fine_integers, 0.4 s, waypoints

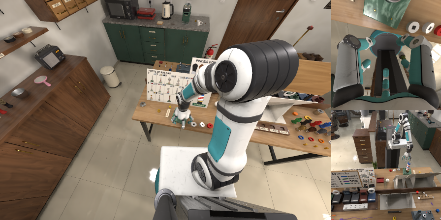R 392 81 162, -6 -7 -100, -77 -63 9, 87, tips 0 -52 147, 48 -16 147, 30 42 147, -30 42 147, -48 -16 147. Base. Camera 11 190 888, 54 2 -84, 3 -100 0
39197,8111,16154,27592,-13025,-323,8721,0,-5157,14681,4846,-1598,14654,3021,4168,14668,-3037,4193,14685,-4840,-1594,14650,0,0,0

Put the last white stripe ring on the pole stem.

39398,1222,11566,26984,-15265,-242,7293,0,-4342,14683,4068,-1282,14658,2560,3548,14672,-2597,3601,14689,-4064,-1377,14655,-5,5,0
